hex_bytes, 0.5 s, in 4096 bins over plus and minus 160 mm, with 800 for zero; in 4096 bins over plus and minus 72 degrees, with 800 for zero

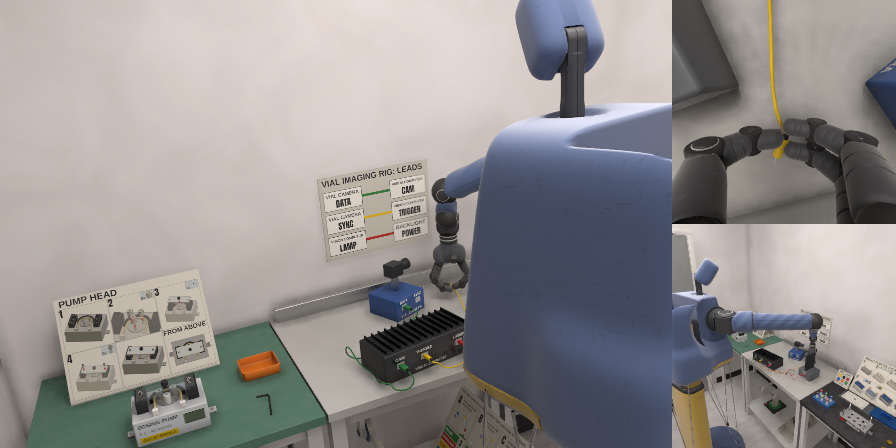R 313 832 1839, 0 100 1, -100 0 5, 0, tips 0 -12 157, 15 8 159, -15 11 159. Base. Camera 860, -3 29 96, 99 11 0

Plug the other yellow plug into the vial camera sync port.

8028067C6800800800FFF800800800800800800800800800800800800
